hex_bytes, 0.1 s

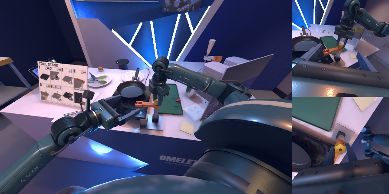R 62 398 438, -1 100 0, 51 0 -86, 34. L -77 303 317, 68 19 71, 72 1 -69, 110. Base. Head -34 40. Camera 573, 0 64 77, 100 0 0

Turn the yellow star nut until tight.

8028017FC7FD7F88188FA800800800800800800000800800800800800
